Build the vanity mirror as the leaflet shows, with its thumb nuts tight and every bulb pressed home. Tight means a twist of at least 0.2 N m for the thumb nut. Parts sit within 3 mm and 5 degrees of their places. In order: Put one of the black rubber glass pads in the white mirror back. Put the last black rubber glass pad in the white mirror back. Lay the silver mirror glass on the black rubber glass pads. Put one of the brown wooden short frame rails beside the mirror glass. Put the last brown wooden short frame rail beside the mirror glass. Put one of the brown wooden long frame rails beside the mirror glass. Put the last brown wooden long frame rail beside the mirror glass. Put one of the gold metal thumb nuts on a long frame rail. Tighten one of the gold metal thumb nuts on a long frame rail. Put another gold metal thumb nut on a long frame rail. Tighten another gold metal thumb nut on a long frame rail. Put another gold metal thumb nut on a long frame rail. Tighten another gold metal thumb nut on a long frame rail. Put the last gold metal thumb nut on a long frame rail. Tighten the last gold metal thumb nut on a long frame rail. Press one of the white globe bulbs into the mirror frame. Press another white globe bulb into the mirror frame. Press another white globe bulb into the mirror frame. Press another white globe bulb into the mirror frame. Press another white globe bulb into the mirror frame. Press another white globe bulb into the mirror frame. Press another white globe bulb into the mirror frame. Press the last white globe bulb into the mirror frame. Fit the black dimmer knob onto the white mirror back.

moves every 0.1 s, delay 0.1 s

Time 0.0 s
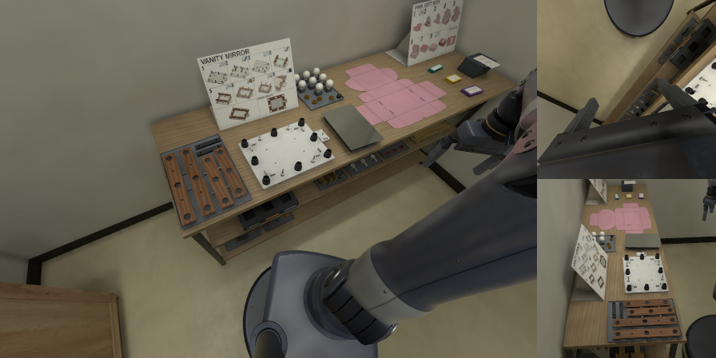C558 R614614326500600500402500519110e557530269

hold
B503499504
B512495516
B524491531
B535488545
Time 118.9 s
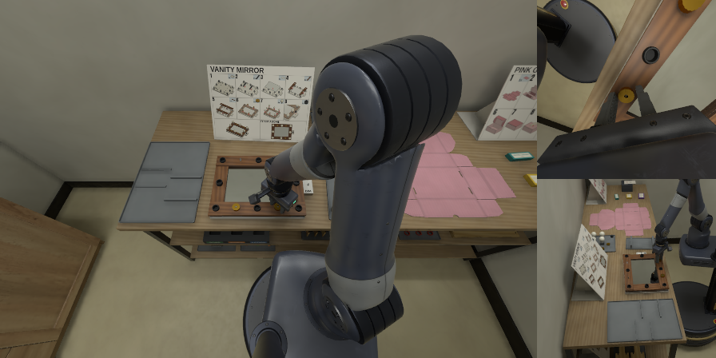C558 R507671324500600500419500558035e524537290

R501500499500440500500
R501500499500441500500
R501500499499442500500
R501499499499441500500
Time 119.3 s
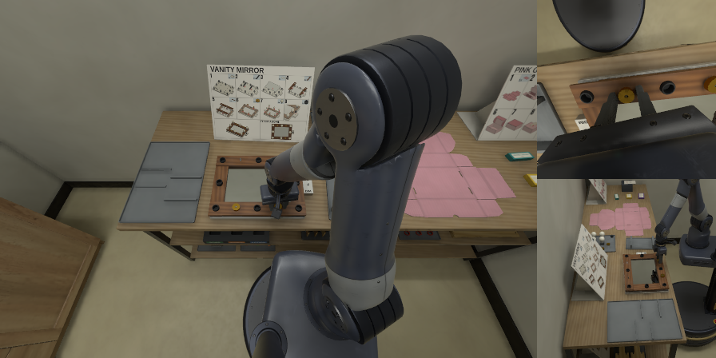C558 R507671324500600500404500472035e524537290

R501499500500442501500
R501500500500441501500
R501500500500441500500
R500500500501442500500
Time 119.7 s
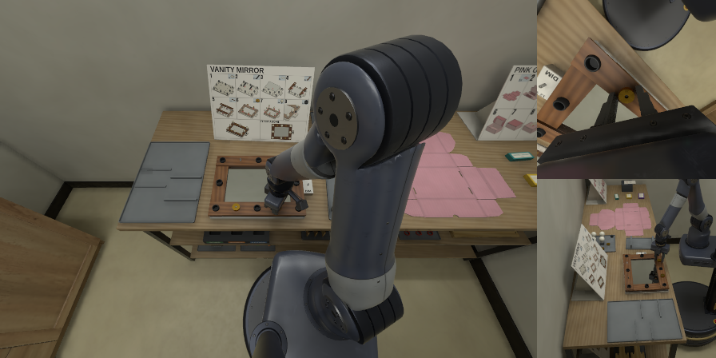C558 R507671324500600499461499408035e524537290

R500500499501441500500
R501499499500441500500
R501499500500440500500
R501500500500442500500
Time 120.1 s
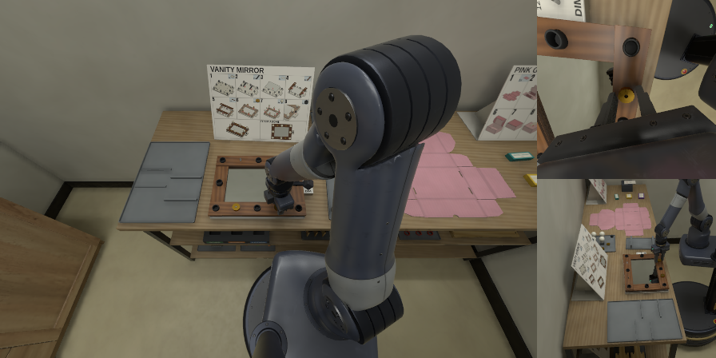C558 R507671324500600500548500412035e524537290

R501500499500441500500
R501500499500441501500
R501500500500441501500
R501500500500446500500
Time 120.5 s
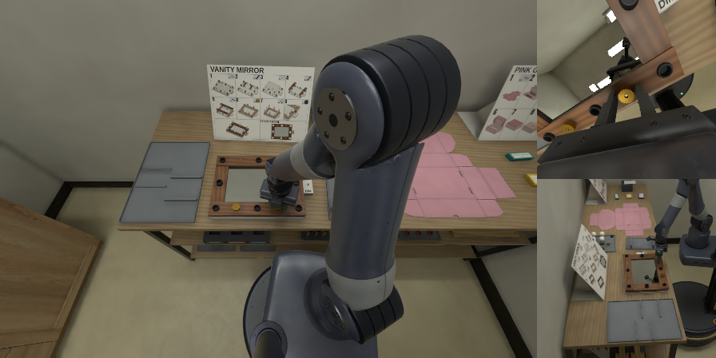C558 R507671324500600499598500482035e524537290

R500499499500465500500
R500499499500492500482
R501499500501523500500
R501500500501547500500
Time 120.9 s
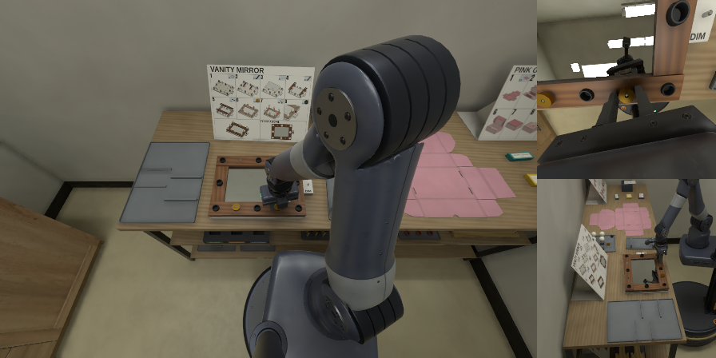C558 R507671324500600499599500517027e524537290

R501500499500557500500
R501500499500559500500
R501500499500559500500
R501500499500560500500
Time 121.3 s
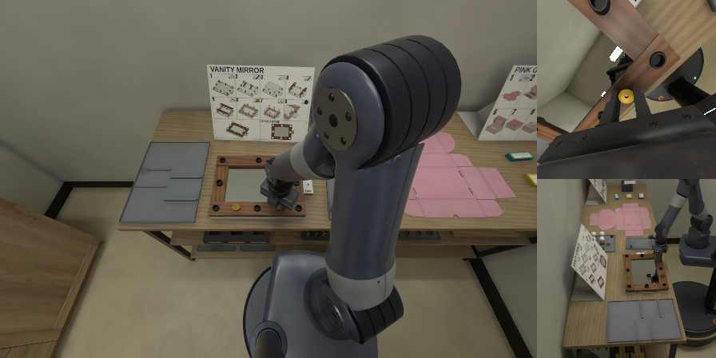C558 R507671324500600500578500437025e524537290

R501500499500559500500
R501500499500559500500
R501500499500559500500
R501500499500559500500
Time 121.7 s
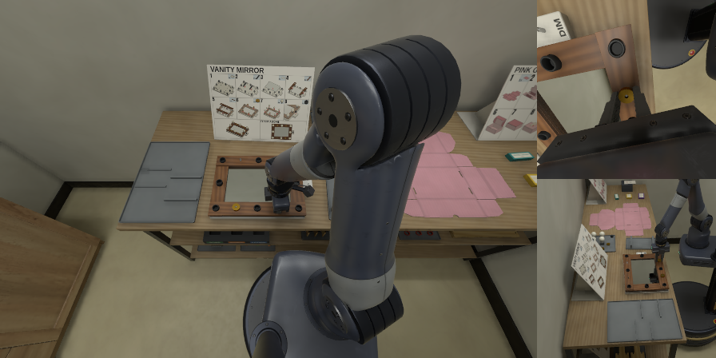C558 R507671324500600500499500400025e524537290

R500500499500559500500
R500500499500559500500
R500500499500558500500
R501500499500558500500
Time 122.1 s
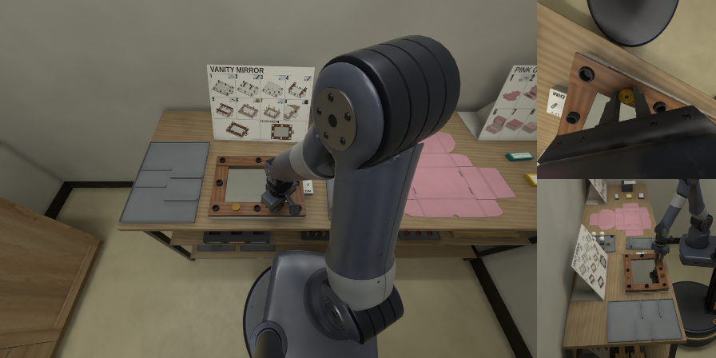C558 R507671324500600500421500438025e524537290

R501500499500559500500
R501500500500558500500
R501500500500559500500
R501500500500559500500
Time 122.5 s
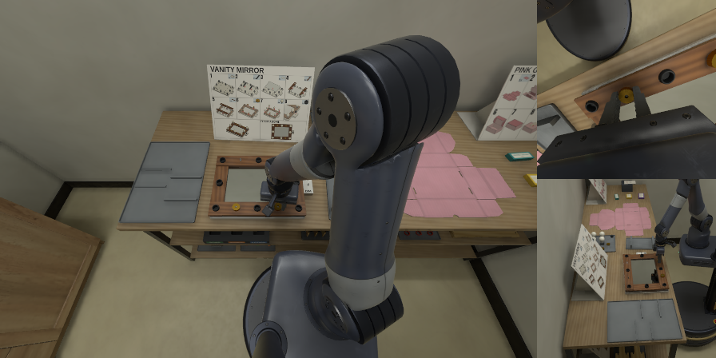C558 R507671324500600500403500523025e524537290

R501500500500560500500
R501500500500559500500
R501500500500558500500
R501500500500559500500
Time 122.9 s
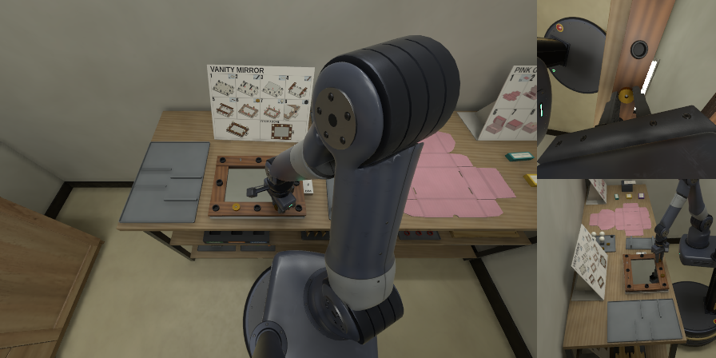C558 R507671324500600500457500590025e524537291

R501500500500559500500
R501500500500559500500
R501500500500559500500
R501500500500555500500
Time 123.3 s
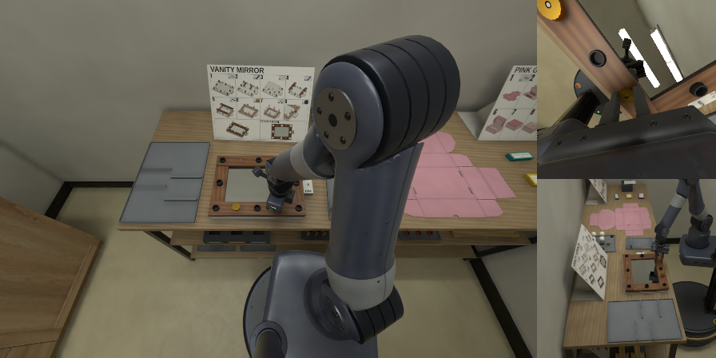C558 R507671324500600500544500590025e524537291

R501500500500535500500
hold
hold
R501500500500500500500
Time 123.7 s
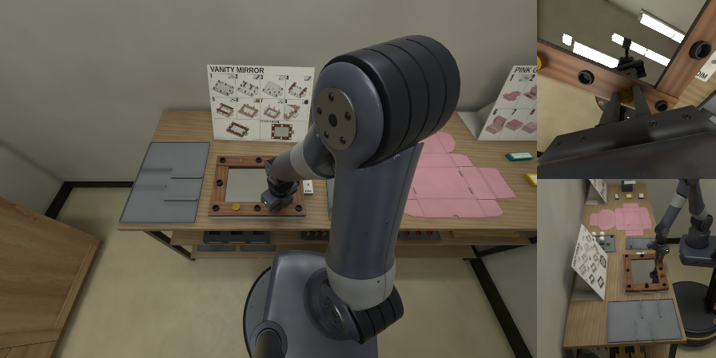C558 R507671324500600500577500564025e524537291

R501500500500496500514
R501500500500475500510
R501500500500453500500
R501499499500443500500
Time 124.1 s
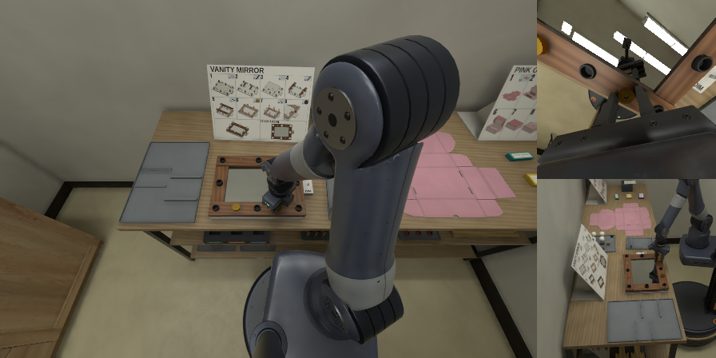C558 R507672324500600500557500582035e524537291

R501499499500442500500
R501500499500441500500
R500500499500441500500
R500500499500441500500
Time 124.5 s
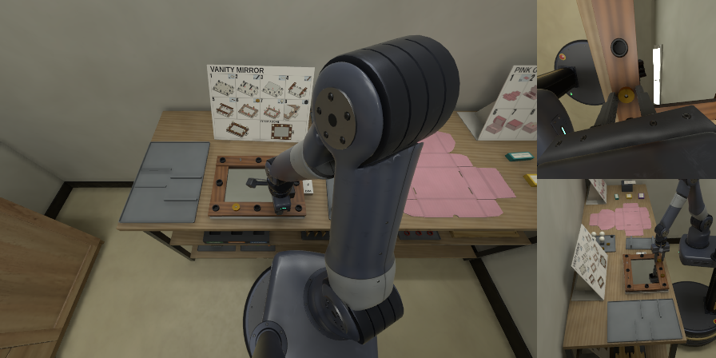C558 R507672324500600500472500596035e524537291

R501500500500441500500
R501500500500440500500
R501499500500441501500
R501499499500442501500
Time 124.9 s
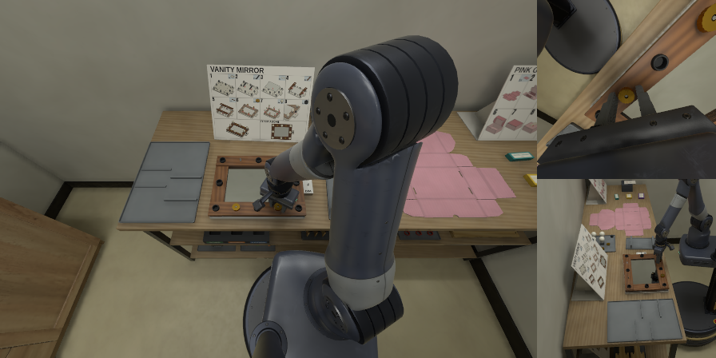C558 R507672324500600500408500538035e524537291

R501500499500441500500
R501500500500441500500
R500500500500441500500
R500499499500441500500
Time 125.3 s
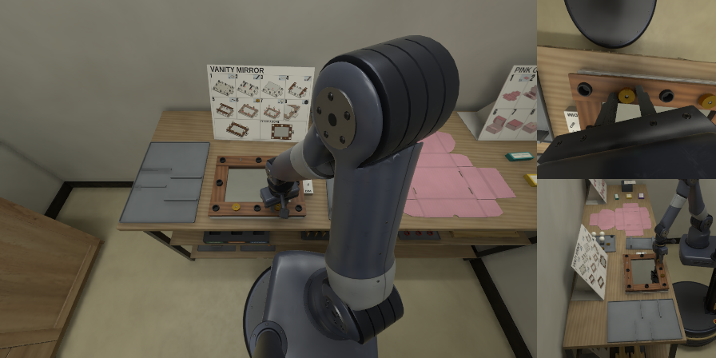C558 R507672324500600500412499452035e524537291

R501499499500441500500
R501499500500441500500
R501500499500442500500
R501500499500442500500
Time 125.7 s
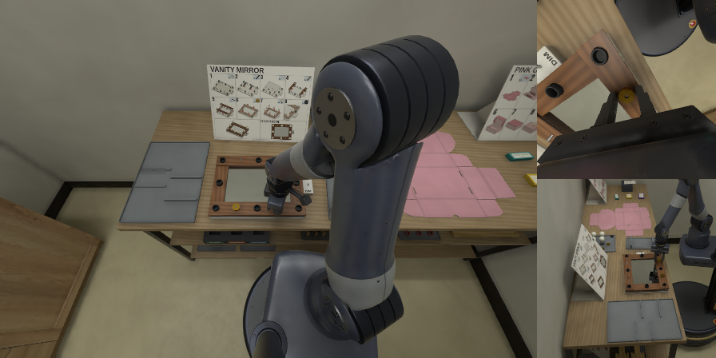C558 R507671324500600499483499401035e524537291

R501500499500442501500
R500499500500441501500
R500499500501441500500
R501500499501441500500
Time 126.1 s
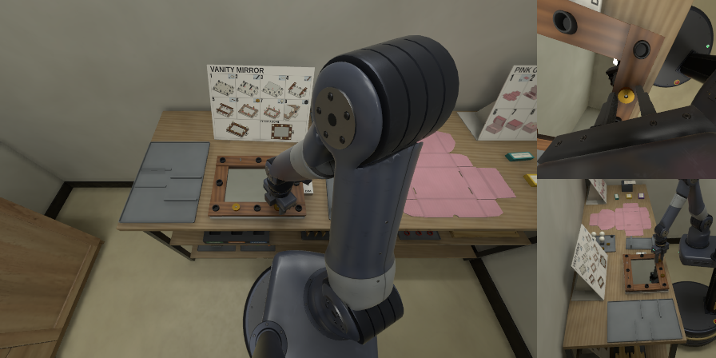C558 R507672324500600499566500425035e524537291

R501500499500442500500
R501500500500441500500
R501499500500445500500
R501499499500466501500
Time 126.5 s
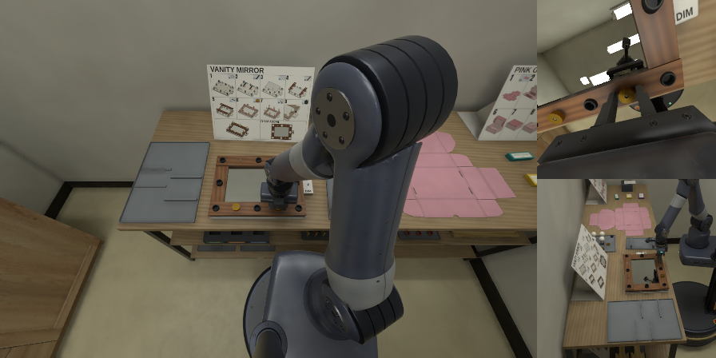C558 R507672324500600500600500504035e524537291

R501500500500492501482
R501500500500523500500
R500499500500547500500
R501499500500558500500
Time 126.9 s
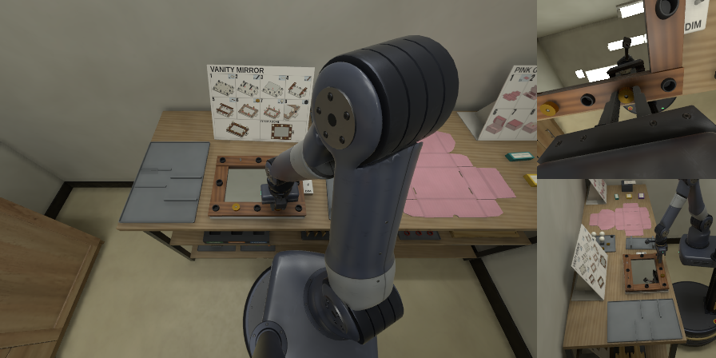C558 R507672324500600500600500499025e524537291

R501499500500560500500
R501499500500558500500
R501499500500559500500
R501499500500559500500
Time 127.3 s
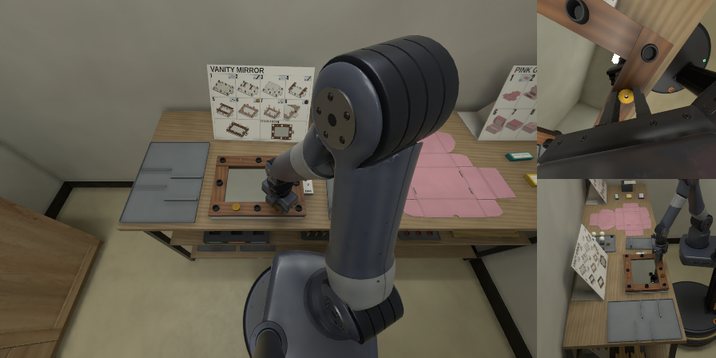C558 R507672324499600500561500421025e524537291

R501499500500559500500
R501499500499560500500
R501499500499558500500
R501499500500558500500
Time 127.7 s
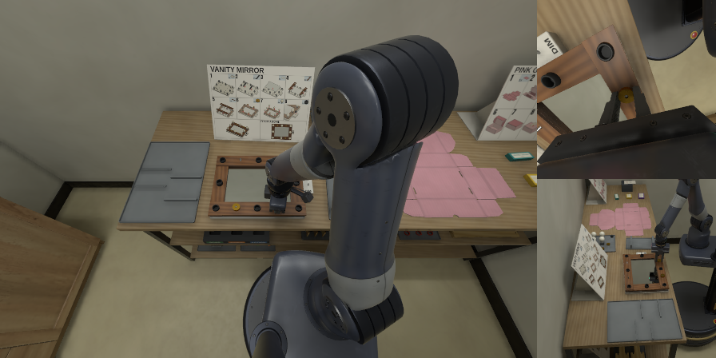C558 R507672324499600500477500403025e524537291

R501499500500559500500
R501499500500558500500
R501499500500559500500
R501499500499558500500
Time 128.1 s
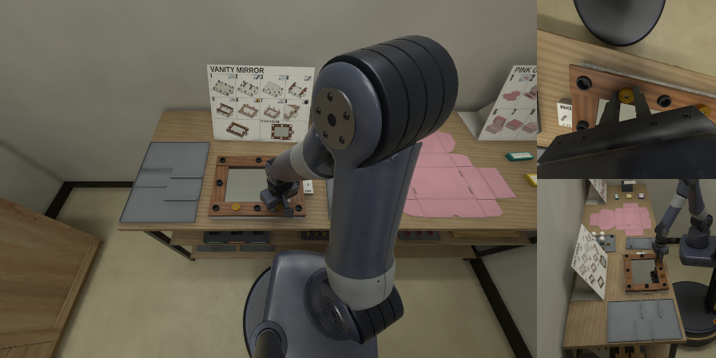C558 R507672324500600500409500458025e524537291

R501499499499558500500
R501499499500560500500
R501499499500559500500
R501499499500559500500
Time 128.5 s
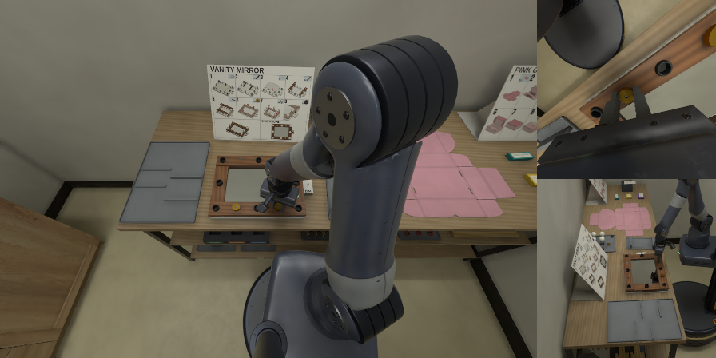C558 R507672324500600500410500544025e524537291

R501499499500558500500
R500499499500559500500
R500499500500559500500
R500500500500560500500
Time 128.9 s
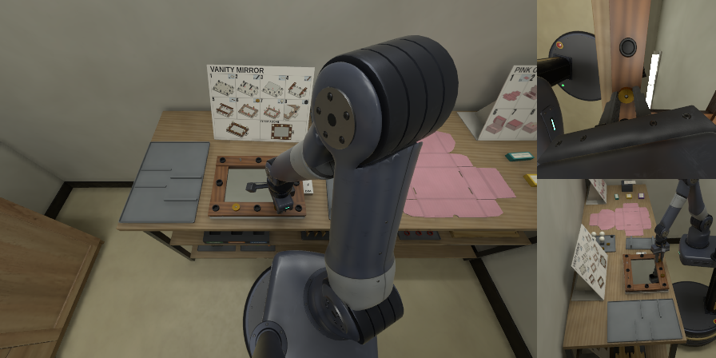C558 R507672324500600500478500598025e524537291

R500500500499559500500
R500500500499559500500
R500500500500555500500
R500500500500533500500
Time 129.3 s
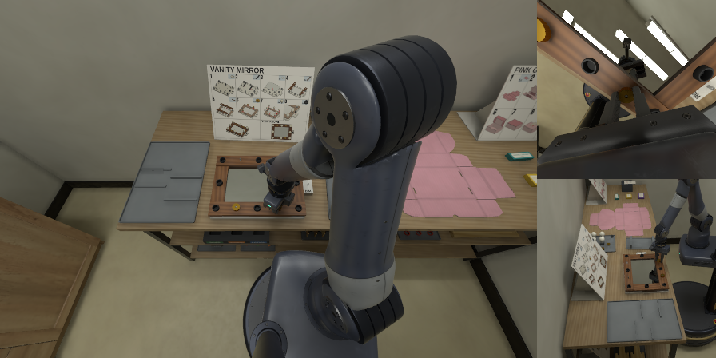C558 R507672324500600500563500578025e524538291

R500500500500512500500
hold
hold
R500500500500474500514
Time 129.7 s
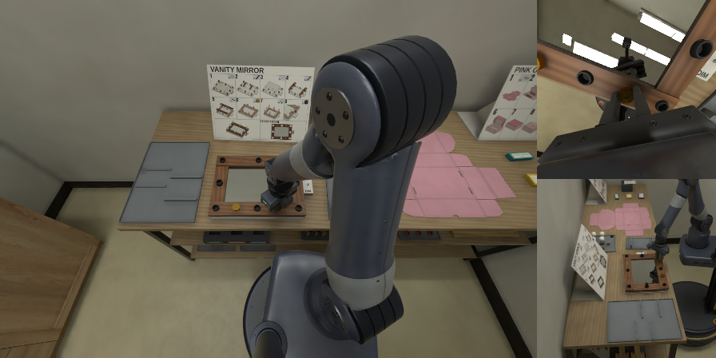C558 R507672324500600500577500564025e524538291

R500500500500449500510
R500499500500441500500
R500499500500441500500
R500499500500440501500
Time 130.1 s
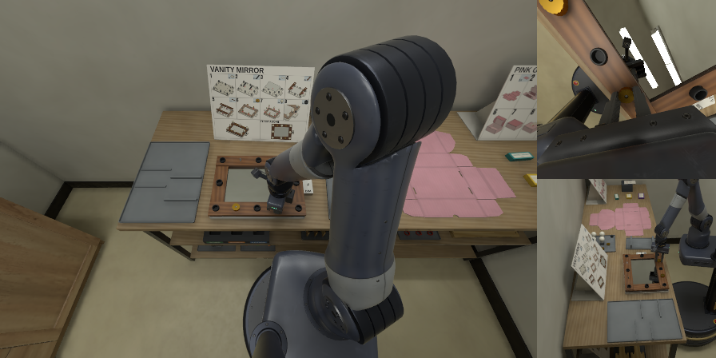C558 R507672324500600500517500599026e524538291

R501499499500441501500
R502500499500441500500
R501500500500442500500
R500500500500441500500
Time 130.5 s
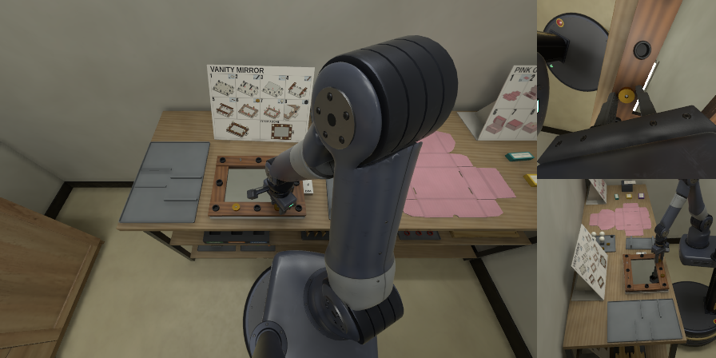C558 R507672324500600500433500574035e524537291

R501500500500441500500
R501500499500442500500
R501500499500441501500
R500499499500441501500
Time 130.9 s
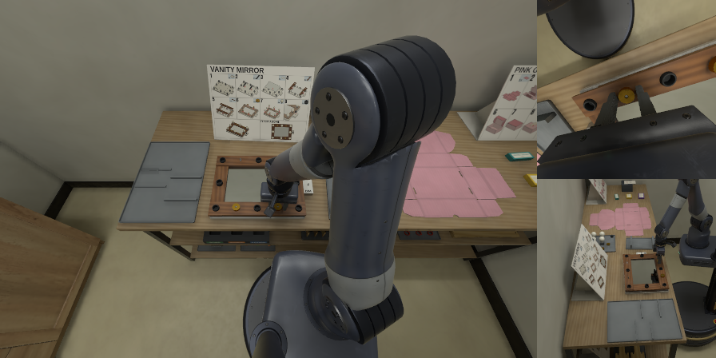C558 R507672324500600500400500494035e524538291

R501499500500441500500
R501499500500441500500
R500500499500442500500
R500500499501442500500
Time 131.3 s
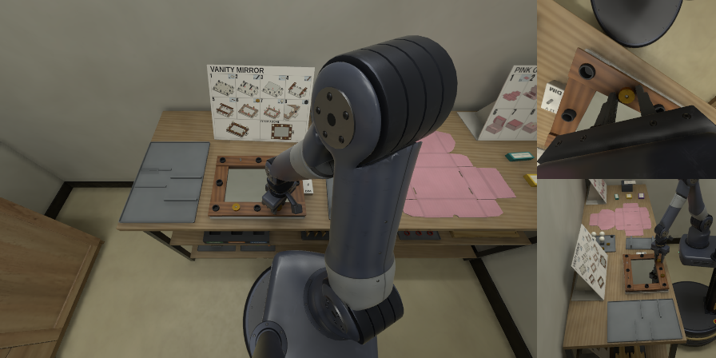C558 R507672324500600499442499418035e524537291

R501500500500442500500
R501499500500441500500
R501499500500441500500
R501500499500441500500
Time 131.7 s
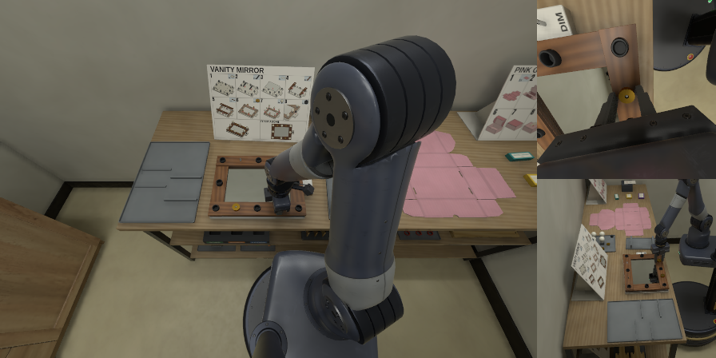C558 R507672324500600500527500404035e524538291

R501500499500441501500
R501500499500441501500
R501500500500441500500
R501500500500441500500
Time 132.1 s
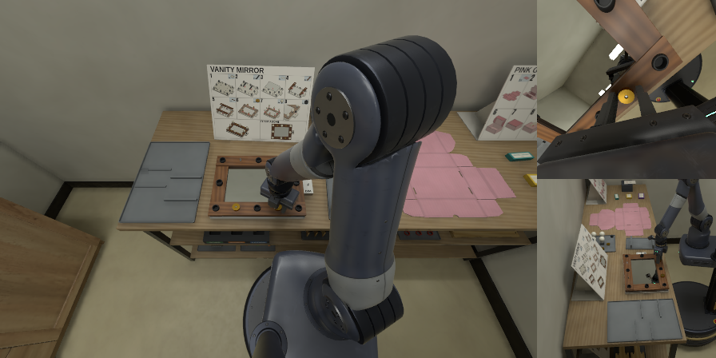C558 R507672324500600499592500462035e524538291

R500499500500445501500
R500499499501467501500
R501499499501493500482
R501500499500523500500
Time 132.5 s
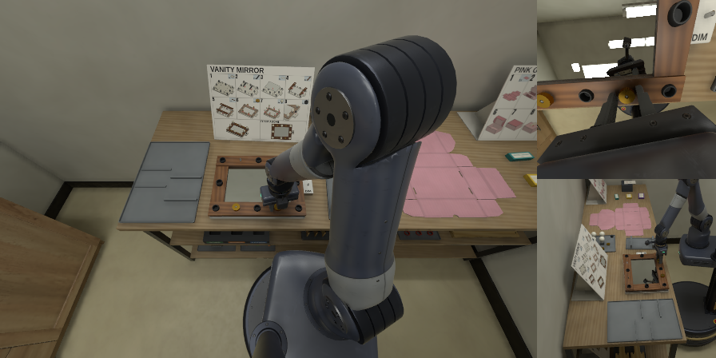C558 R507672324500600500597500523035e524538291

R501500500500547500500
R501500500500558500500
R501499500500559500500
R501499500500559500500
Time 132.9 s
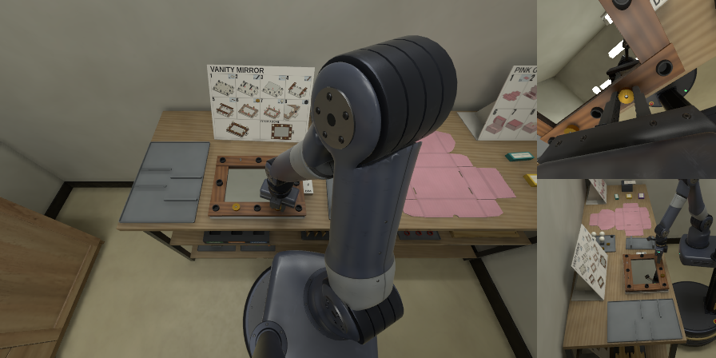C558 R507672324500600500584500446025e524537291

R501499500500559500500
R501499500500559500500
R501499499500559500500
R501499499499559500490
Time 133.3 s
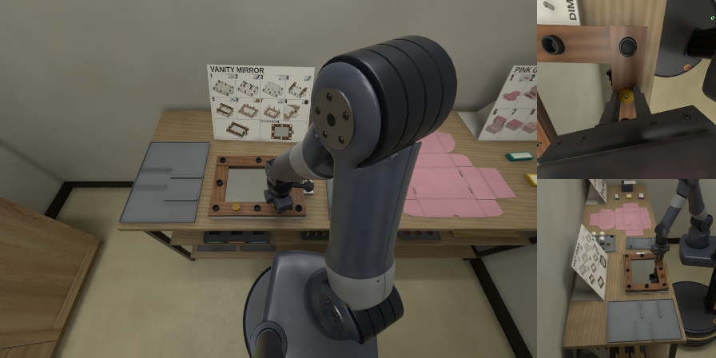C558 R507672324500600500521500402025e524537291

R501499499499559500500
R501499499500559500500
R501499499500559500500
R501499499500559500500
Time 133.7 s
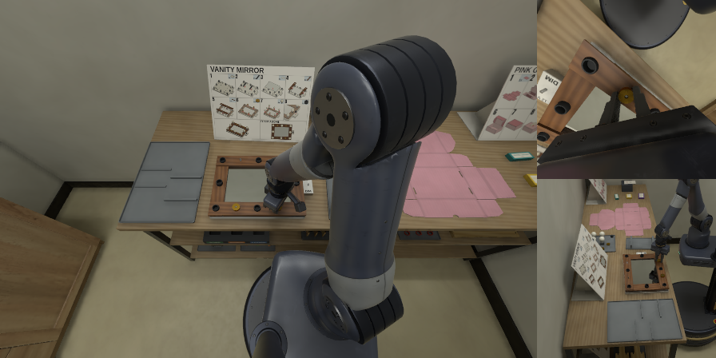C558 R507672324500600500437500422025e524537291

R501499499500559500500
R501499500500559500500
R501499499500559500500
R501499499500559500500
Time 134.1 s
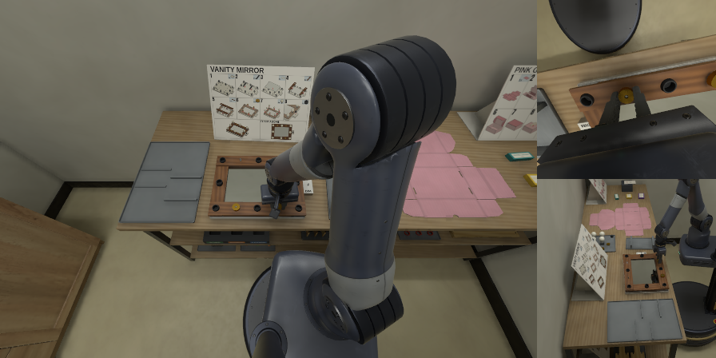C558 R507672324500600500400500501025e524538291

R501499499500558500500
R501499499500559500500
R501499499500559500500
R501499499500558500500
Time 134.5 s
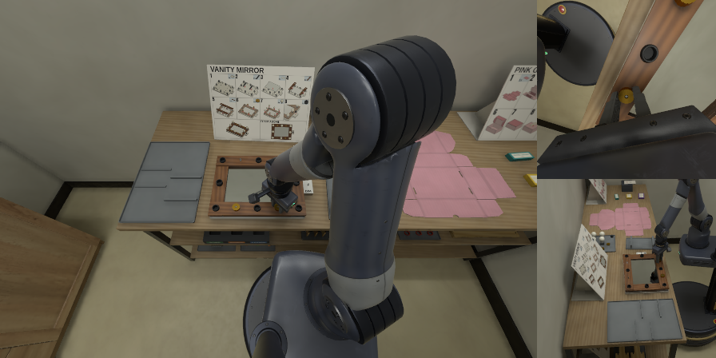C558 R507672324500600500438500579025e524538291

R501500499500559500500
R501500499500559500500
R501500499500560500500
R500500499500558500500
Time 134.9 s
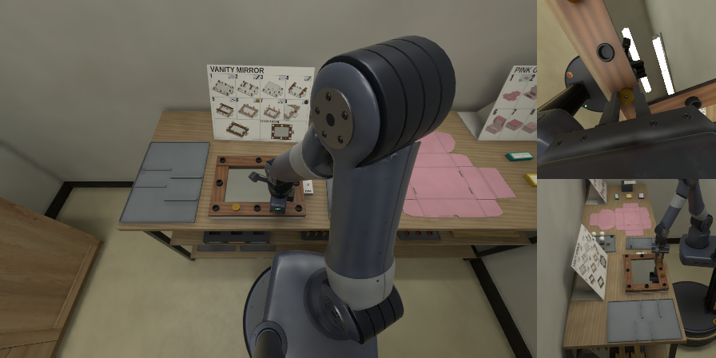C558 R507672324500600500524500597025e524538291

R500500500500554500500
R500500500500535500500
R500500500500512500500
hold
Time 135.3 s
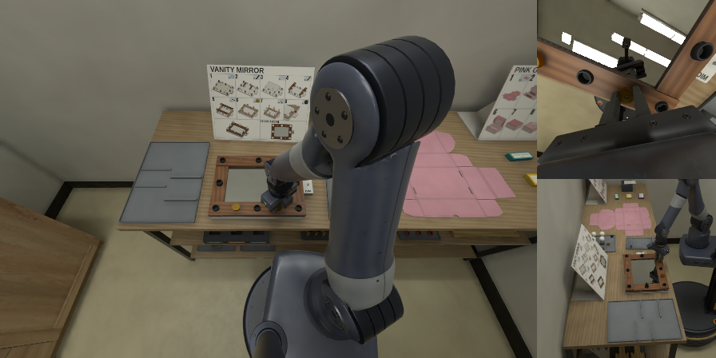C558 R507672324500600500576500564025e524538291

hold
R500500500500477500515
R500500500500454500510
R501500500500445500500
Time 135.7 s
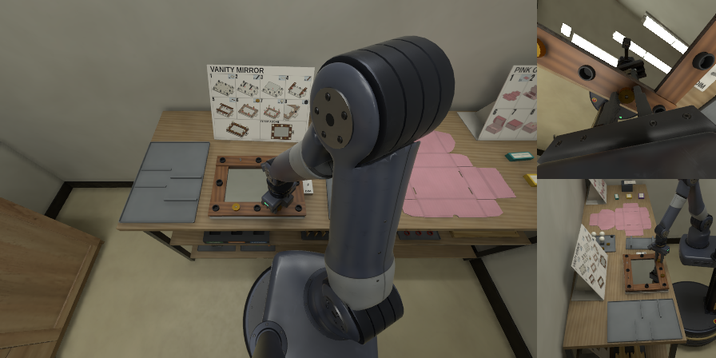C558 R507672324500600500559500580032e524538291

R501499500500445500500
R501499499500446501500
R501499499500446501500
R501500500500445500500
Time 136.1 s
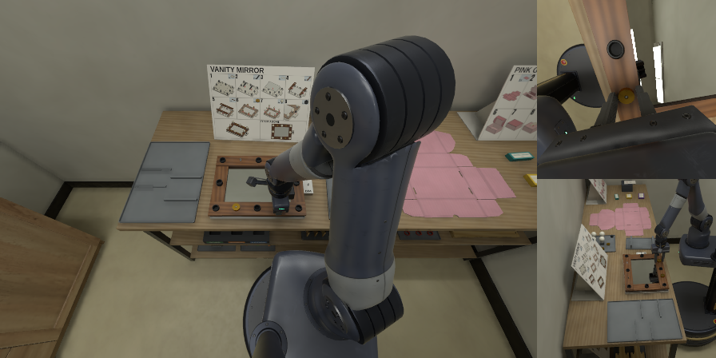C558 R507672324500600500481500598035e524538291

R501500500500445500500
R500500499500446500500
R501499499500446500500
R501499500500445500500
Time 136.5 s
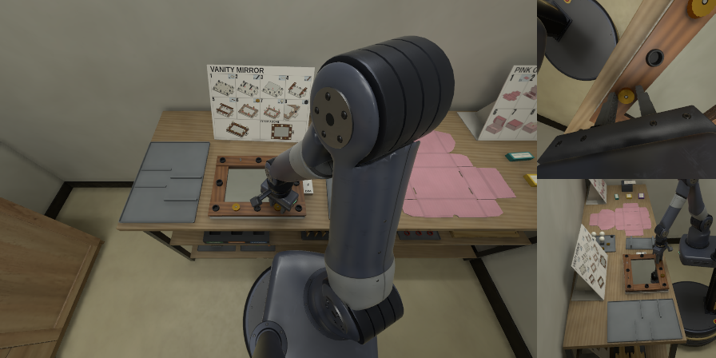C558 R507672324500600500414500552035e524538291

R501500500500445500500
R500500499500445500500
R500499499500446500500
R501499500500446500500
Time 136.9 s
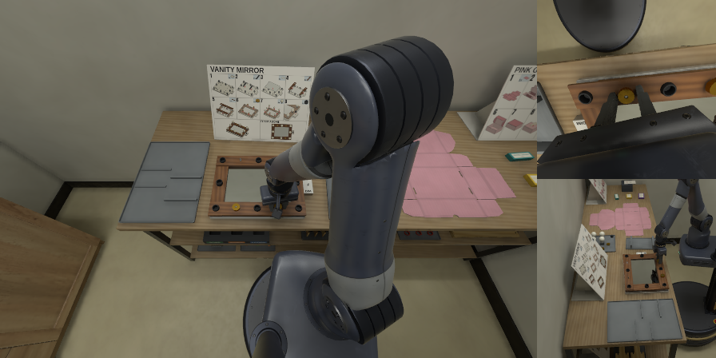C558 R507672324500600500404500472035e524538291

R501500500500445500500
R501500499500445500500
R501500499500446501500
R501500499500445501500
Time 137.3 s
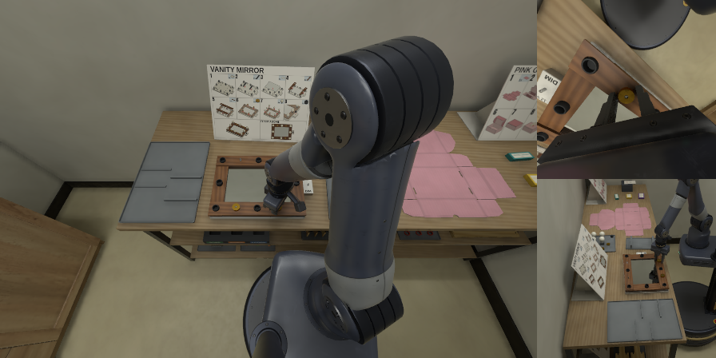C558 R507672324500600500457500410035e524538291

R501500499500445500500
R501499500500445500500
R501499500500450500500
R501500500501468500500
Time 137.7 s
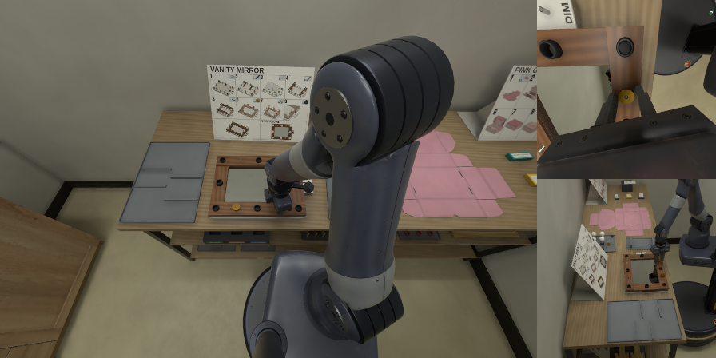C558 R507672324500600499536499407035e524538291

R500500499501493500478
R500499499500522500500
R501499500500544500500
R501499500500554500500
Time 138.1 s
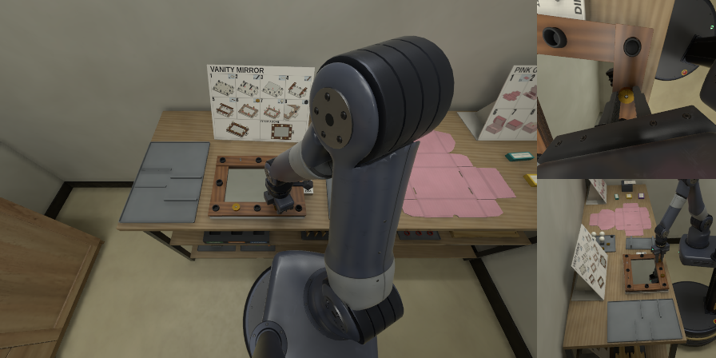C558 R507672324500600500531500405025e524538291

R502499500500556500500
R501499500500556500500
R501499499500556500500
R501499499500555500500
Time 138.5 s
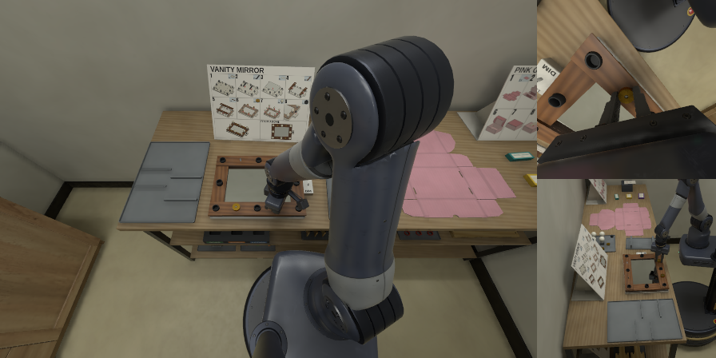C558 R507672324500600500449500414025e524538291

R501499499500555500500
R501499499500555500500
R501499499500555500500
R501499499500555500500
